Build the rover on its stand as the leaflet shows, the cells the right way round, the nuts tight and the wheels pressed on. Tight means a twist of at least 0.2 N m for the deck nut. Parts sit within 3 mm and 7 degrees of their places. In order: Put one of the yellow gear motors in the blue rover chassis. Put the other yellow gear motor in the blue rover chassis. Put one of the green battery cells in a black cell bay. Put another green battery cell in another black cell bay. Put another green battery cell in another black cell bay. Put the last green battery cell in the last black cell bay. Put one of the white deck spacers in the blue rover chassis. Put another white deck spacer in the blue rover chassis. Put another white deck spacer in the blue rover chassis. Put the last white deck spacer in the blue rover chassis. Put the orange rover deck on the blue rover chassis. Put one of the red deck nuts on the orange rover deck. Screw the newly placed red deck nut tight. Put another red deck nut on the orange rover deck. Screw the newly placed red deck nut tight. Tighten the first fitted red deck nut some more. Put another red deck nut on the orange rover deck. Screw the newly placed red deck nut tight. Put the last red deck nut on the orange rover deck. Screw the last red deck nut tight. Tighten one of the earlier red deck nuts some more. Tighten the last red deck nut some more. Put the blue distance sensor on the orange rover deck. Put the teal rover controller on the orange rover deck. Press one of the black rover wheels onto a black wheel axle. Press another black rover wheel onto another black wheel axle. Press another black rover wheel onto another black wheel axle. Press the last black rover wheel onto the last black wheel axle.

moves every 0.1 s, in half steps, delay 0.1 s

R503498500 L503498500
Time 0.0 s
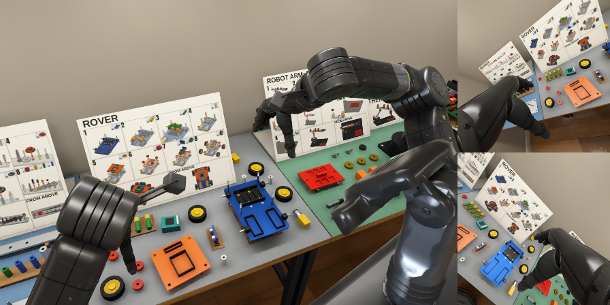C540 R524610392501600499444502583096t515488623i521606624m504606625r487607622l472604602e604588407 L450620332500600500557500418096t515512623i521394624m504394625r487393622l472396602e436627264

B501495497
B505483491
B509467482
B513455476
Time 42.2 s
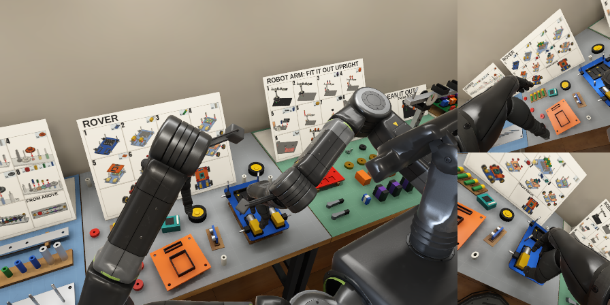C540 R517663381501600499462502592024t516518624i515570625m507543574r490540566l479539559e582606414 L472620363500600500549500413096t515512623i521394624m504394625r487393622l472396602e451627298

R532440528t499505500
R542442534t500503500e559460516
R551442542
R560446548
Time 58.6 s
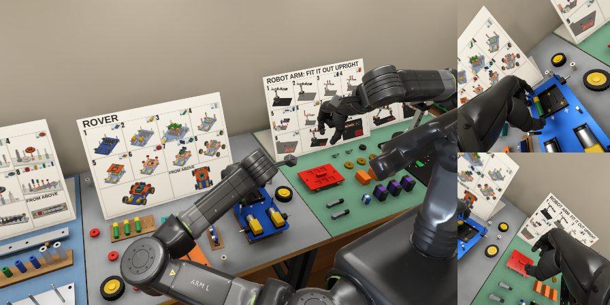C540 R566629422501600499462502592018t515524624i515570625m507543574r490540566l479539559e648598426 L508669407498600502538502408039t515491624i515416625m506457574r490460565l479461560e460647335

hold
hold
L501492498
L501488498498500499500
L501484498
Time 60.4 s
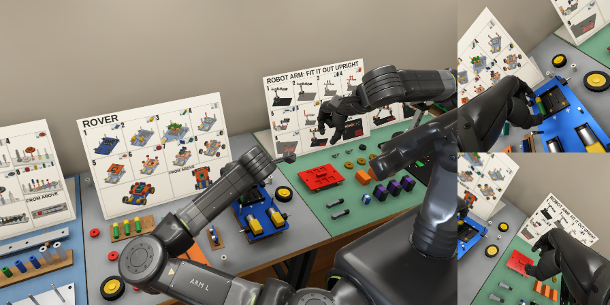C540 R566629422501600499462501592018t515524624i515570625m507543574r490540566l479539559e648598426 L507667407500600501538501408022t515480625i515429626m506457574r490460566l479461560e460645334

Lt500499500i500503500
Lt500497499i500506499m500500499r500500499l500500499
Lt500499500i500503500m500499500r501500500l500499500
Lt500497499i500503499m500499500l500499500
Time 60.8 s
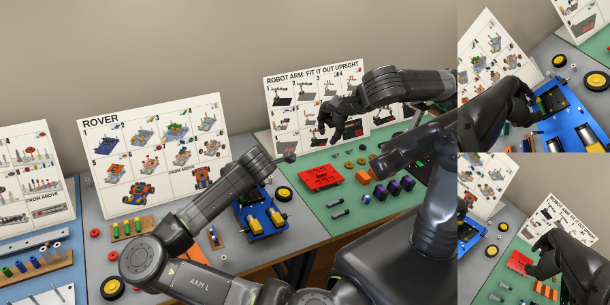C540 R566629422501600499462502592018t515524624i515570625m507543574r490540566l479539559e648598426 L507667407500600501538501408014t515474624i515435625m506457574r490460566l479461559e460645334

Lt500492498i501507498m500500499r500500499l500500499
Lt499500500i500499500m500500501r499500500l500501500
Lt500497500i500503500m500501500
Lt501494499i501506499m500500497r500500498l500500498
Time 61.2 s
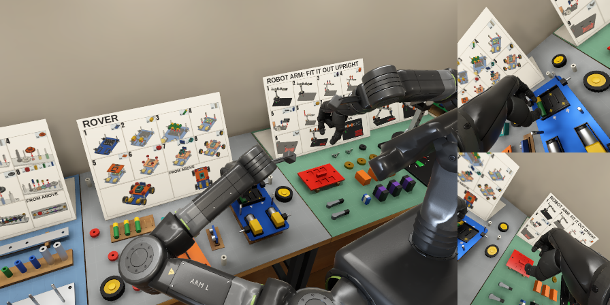C540 R566629422501600499462502592018t515524624i515570625m507543574r490540566l479539559e648598426 L507667407500600501538501408008t515470623i516438625m506456574r490460565l478461559e460645335

Lt500500501i499498501m499500500r500500501l501500500
Li499495501m500500501
Lm500500502
Lm500500501l500500501
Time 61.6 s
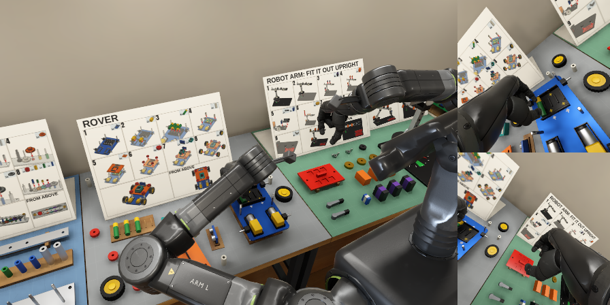C540 R566629422501600499462502592018t515524624i515570625m507543574r490540566l479539559e648598426 L507667407500600501538501408008t515470624i515437625m506456574r490460566l479461559e460645335

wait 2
L500500500
L500502500
L501506498
L501508498
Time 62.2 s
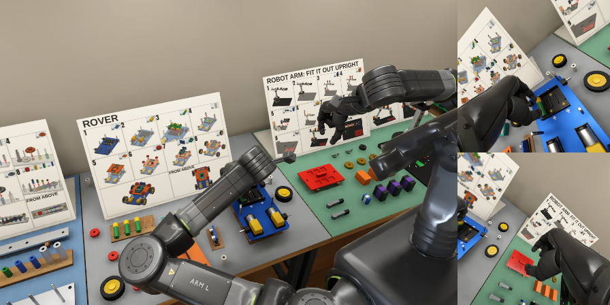C540 R566629422501600499462501592018t515524624i515570625m507543574r490540566l479539559e648598426 L507667407500600501538501408010t515471625i515436625m506456574r490460566l479461560e460645334

L501510498
L501512498
L502512497
L504514498497500501500i500499500
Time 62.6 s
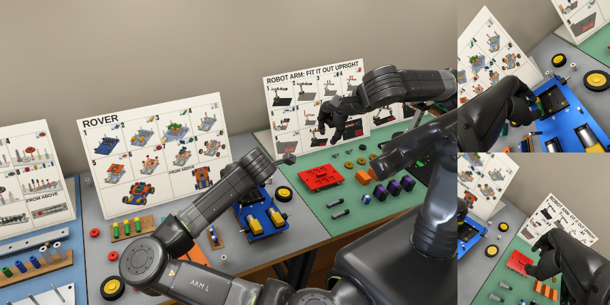C540 R566629421501600499462501592018t515524624i515570625m507543574r490540566l479539559e648598426 L507668407500600502538501408010t515471625i515436625m506456574r490460566l479461560e460646334

hold
L501510498t501501500
L501510498
Li500499500
Lt501501500
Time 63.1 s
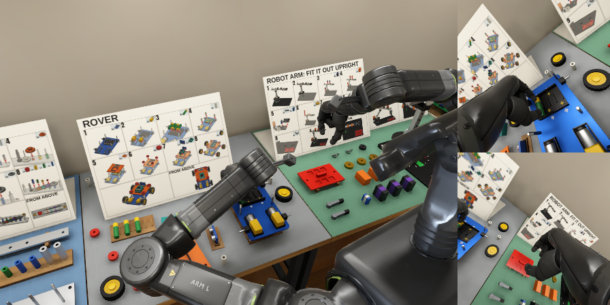C540 R566629422501600499462501592018t515524624i515570625m507543574r490540566l479539559e648598426 L507669407500600501538501408010t514471624i515436625m506456574r490460566l479461560e460646334

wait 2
L502502497t502508500i500491501
L502494497t502515500i500484501
L502478497500500500500t502523499i500476500
L498460496t500517500i500473498
L487446491t499508500i500490499
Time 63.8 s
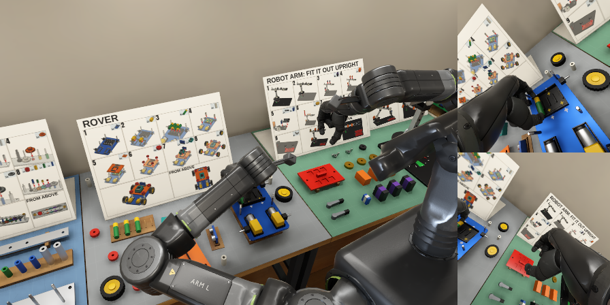C540 R565630422501600499462502592018t515524624i515570625m507543574r490540566l479539559e648598426 L508668407500600500538500408031t516484624i515421626m506456574r490460566l479461560e460646335

L474444486i500501500
L454452480t499499500
L439466477
L426480474i500502500
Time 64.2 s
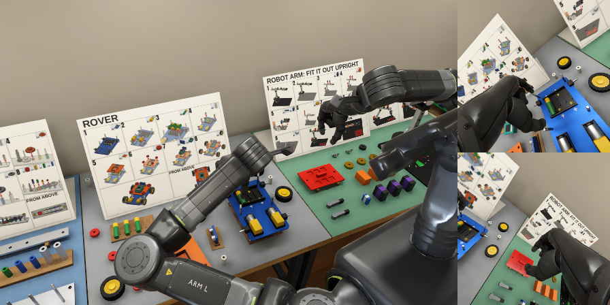C540 R566629422500600499462501592018t515524624i515570625m507543574r490540566l479539559e648598426 L503658405500600501538501408043t515493624i515413625m506456574r490460566l479461560e458641332

L422492474500502500500e475494427
L419500474
L415504474500502500500
L415504474500502500500
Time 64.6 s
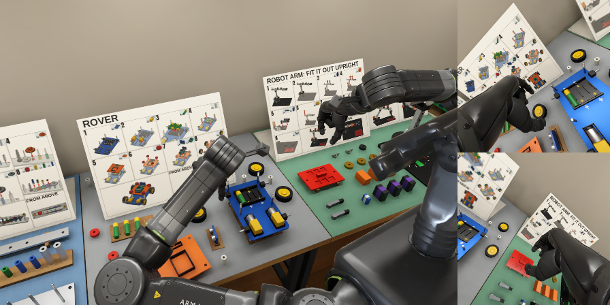C540 R565629422501600499462502592018t515524624i515570625m507543574r490540566l479539559e648598426 L488656401500600500538501407042t515492624i515415625m506456574r490460566l479461560e454640319

L414502471
L413502473502502501500
L411504472
L413504473500502500500
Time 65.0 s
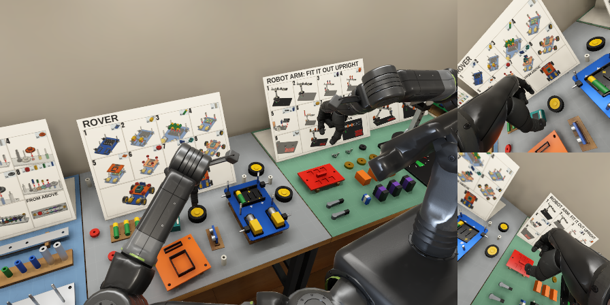C540 R565629421501600499462501592018t515524624i515570625m507543574r490540566l479539559e648598426 L470657396500600501536501407042t515492624i515415625m506456574r490460566l479461560e451641305

L415502474
L415504477500502500500
L417512481
L420524492e502498478
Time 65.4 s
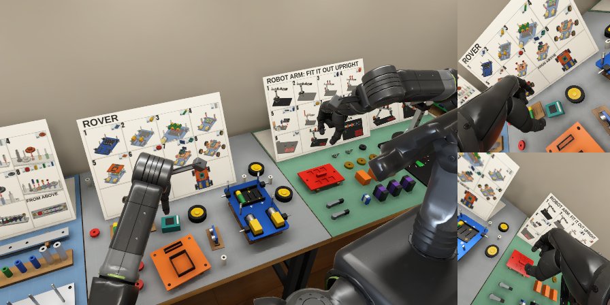C540 R565629421501600499462501592018t515524624i515570625m507543574r490540566l479539559e648598426 L455658391500600500535500406042t515492624i515415625m506456574r490460566l479461560e451640295

L425536502
L438548508
L456558510
L472558506
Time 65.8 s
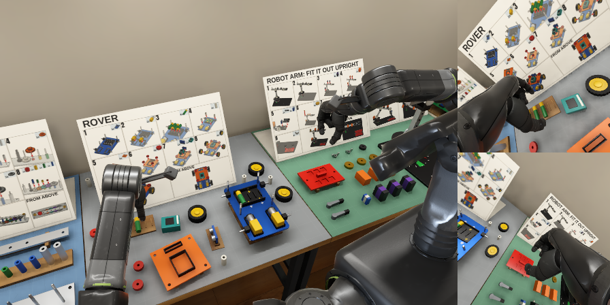C540 R565629421501600499462501592018t515524624i515570625m507543574r490540566l479539559e648598426 L439664390500600501535500406042t515492624i515415625m506456574r490460566l479461560e452641292

L485548502501500503500
L494534498
L501520498
L503508499
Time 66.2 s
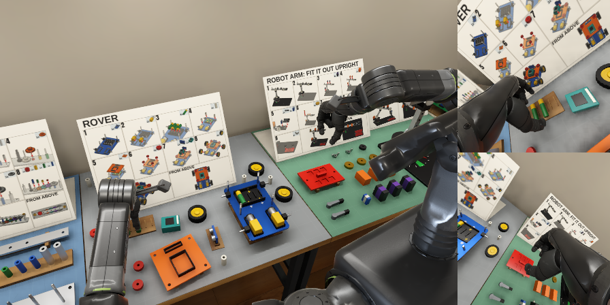C540 R565629421501600499462502592018t515524624i515570625m507543574r490540566l479539559e648598426 L433676391500600500535501406042t515492624i515415625m506456574r490460566l479461560e452644292

hold
L503498499
hold
hold
hold
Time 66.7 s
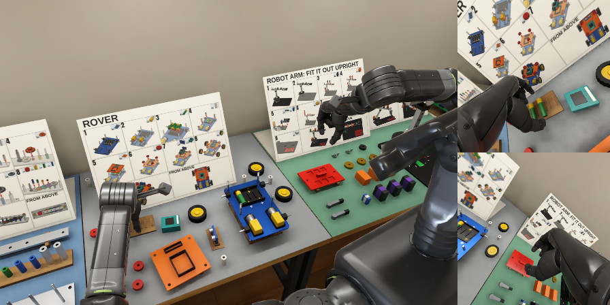C540 R565629421501600499462501592018t515524624i515570625m507543574r490540566l479539559e648598426 L434677391499600501535501406042t515492624i515415625m506456574r490460566l479461560e452644291

hold
L504496500
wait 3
L500502500
L500508500
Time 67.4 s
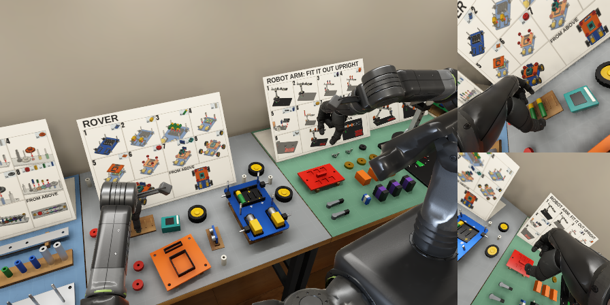C540 R565629421501600499462501592018t515524624i515570625m507543574r490540566l479539559e648598426 L434677391499600501535501406042t515492624i515415625m506456574r490460566l479461560e452644292

L500516500500502500500
L500520500
L500522500
L500520500
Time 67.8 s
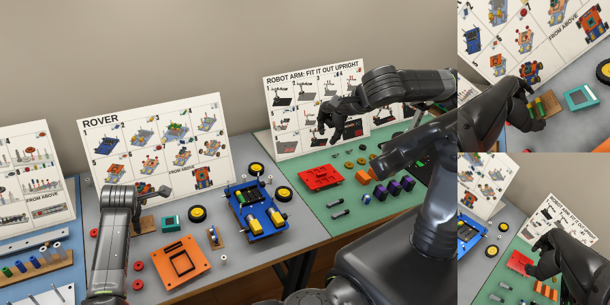C540 R565629421501600499462501592018t515524624i515570625m507543574r490540566l479539559e648598426 L433680392500600501534501406042t515492624i515415625m506456574r490460566l479461560e452645291

L501514498
L501506498
L503502499
hold
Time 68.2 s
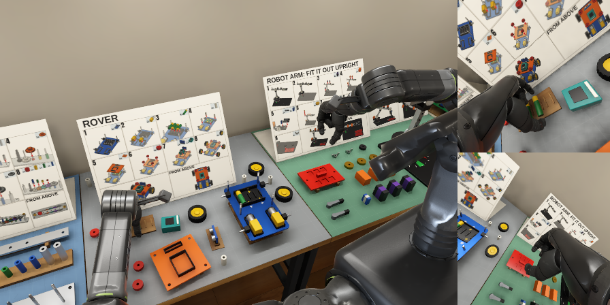C540 R565629421501600499462501592018t515524624i515570625m507543574r490540566l479539559e648598426 L433684392500600501534501406042t515492624i515415625m506456574r490460566l479461560e453646291

hold
hold
Lt500497500i500504500
Lt500495500i500506500
hold
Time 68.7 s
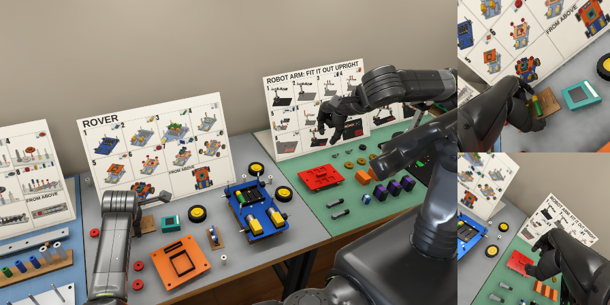C540 R565629421501600499462501592018t515524624i515570625m507543574r490540566l479539559e648598426 L433684392500600501534501406041t515492624i515415625m506456574r490460566l479461560e453646291

Lt500496500i500505500
Lt500496500i500505500
Lt500496500
Lt500496500i500504500
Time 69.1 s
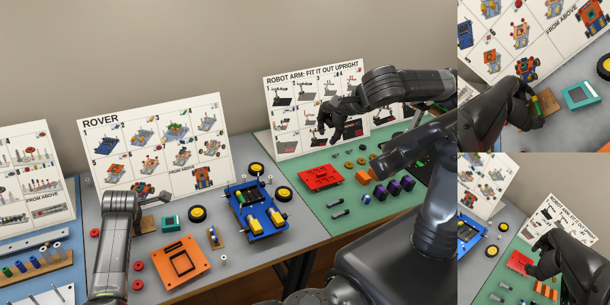C540 R565629421501600499462501592018t515524624i515570625m507543574r490540566l479539559e648598426 L433684392500600501534501406032t515487624i515422625m506456574r490460566l479461560e453646291

Lt500498500i500502500
Lt500494500i500506500m500500498r500500498l500499498
Lt501491499i501509499m500500497r500500497l501500497
Lm500500497
Lt501489499i501511499m500500497r500500497l501499497
Lm500500497r500500497l501500497
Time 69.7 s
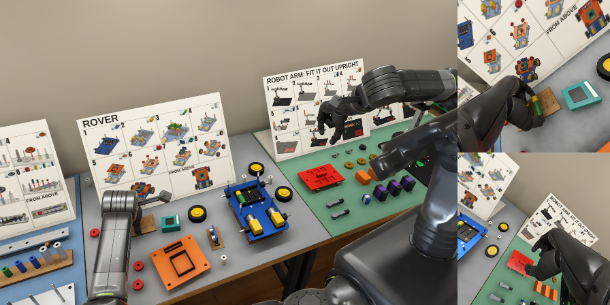C540 R565629421501600499462501592018t515524624i515570625m507543574r490540566l479539559e648598426 L433684392500600501534501406029t515485624i516424625m506456571r490460564l479461557e453646291

Lm500500497
Li501511498m500500497r500500497l500500498
hold
L501494498m500500497r500499497l500500498
L501490498
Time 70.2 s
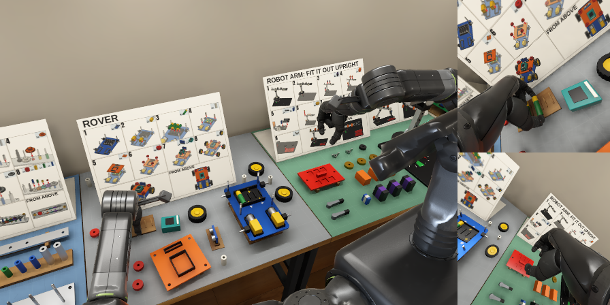C540 R565629421501600499462501592018t515524624i515570625m507543574r490540566l479539559e648598426 L433684392499600501534501406029t515485624i515425626m506456567r490460560l479460554e453646291

L500484500i501510498m500500497r500499498l500499498
L501476498
L504468498
L508462495m500499499r500499499l500499499
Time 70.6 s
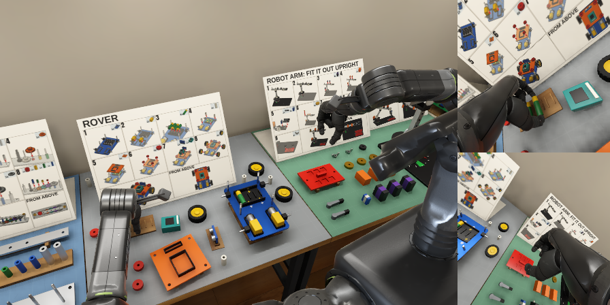C540 R565629421501600499462502592018t515524624i515570625m507543574r490540566l479539559e648598426 L433682392500600501534501406029t515485624i515425625m506456564r490459557l478460552e452646291

L518454495500506500500
L529446492500514500500
L538442493500526500500m500499499r499499499l500499500
L542448498500534500500
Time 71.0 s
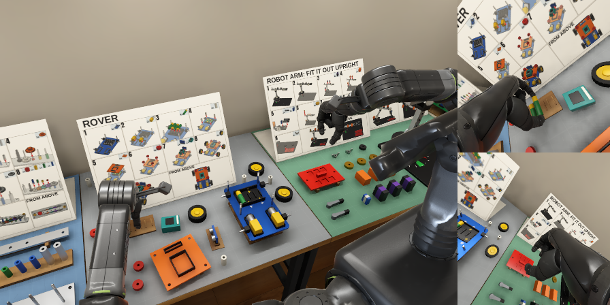C540 R565629421501600499462502592018t515524624i515570625m507543574r490540566l479539559e648598426 L435674391500600501530501405030t515485624i515425625m506455563r490458557l478459551e452644291

L539454501500538500500
L537462505500540500500
L536466504500542500500e495490518
L537468502500542500500
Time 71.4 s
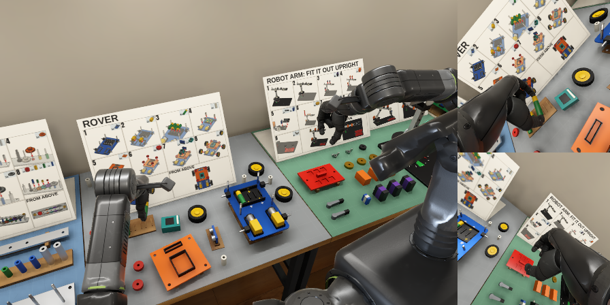C540 R565629421501600499462501592018t515524624i515570625m507543574r490540566l479539559e648598426 L442666390499600501510501400030t515485624i515425625m506455562r489457556l478458551e452642293

L538472503500540500500
L540472504500540500500
L539476506498540499500
L539480506498540499500
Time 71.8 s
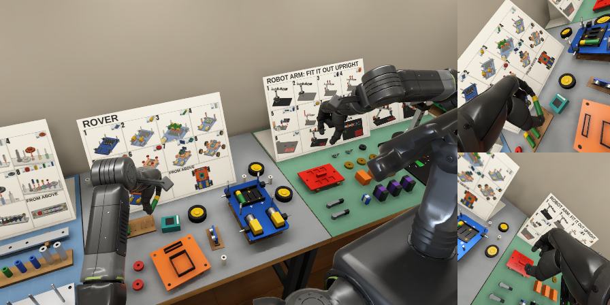C540 R565629421501600499462501592018t515524624i515570625m507543574r490540566l479539559e648598426 L450660391499600501479501402030t515485624i515425625m506455562r489457556l478458551e451641297

L536486506500540500500
L535490505500540500500
L532492506500540500500
L533492507500542500500
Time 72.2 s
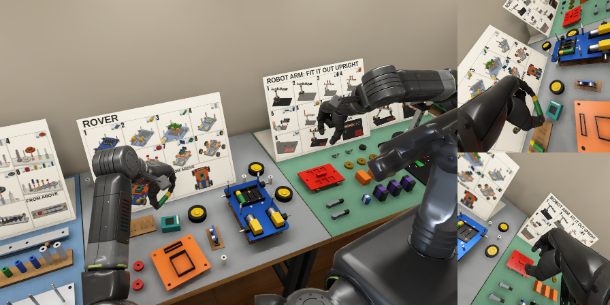C540 R565629422501600499462501592018t515524624i515570625m507543574r490540566l479539559e648598426 L457657393500600501453501412030t515485624i515425625m506455562r489457556l478458551e451641303

L532494506500542500500
L532494506500540500500
L532494506500538500500
L533494507500540500500
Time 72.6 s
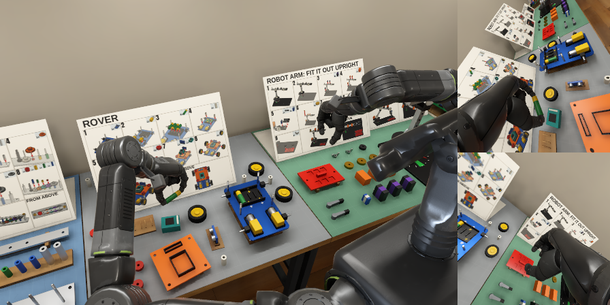C540 R565629421501600499462501592018t515524624i515570625m507543574r490540566l479539559e648598426 L463656394500600501430501428030t515485624i515425625m506455562r489457556l478458551e452642310

L533494507498540499500
L535492505498540499500e509492541
L533492504499540502500
L531492503499540502500
